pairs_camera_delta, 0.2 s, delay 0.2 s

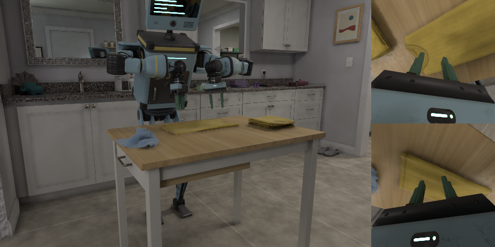R -27 -85 1313, 7 100 4, 44 -6 90, 41. L 168 -93 1325, 10 99 6, -98 9 18, 43. Base. Camera 1017, -1 -98 -18

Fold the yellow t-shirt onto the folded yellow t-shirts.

R: position x=+34 y=+1 z=+10 rotation rx=+4.1 ry=+15.2 rz=+3.0 grip=+1 | L: position x=-16 y=+13 z=-43 rotation rx=+1.9 ry=-15.9 rz=+0.0 grip=-1 | base forward=+0 left=+0 turn_left=+0.0
